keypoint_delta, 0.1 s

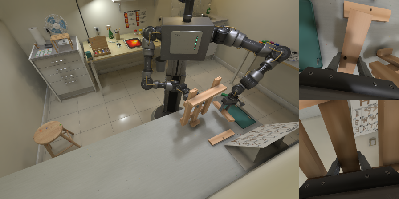R 345 724 633, 51 -1 -86, 86 0 51, 48. L 577 863 688, -22 96 -16, -95 -25 -20, 47. Base. Camera 975, -1 73 69, 100 2 0

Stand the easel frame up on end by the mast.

R499505500509500506492500496 L479535490549520519529495532 B500500500
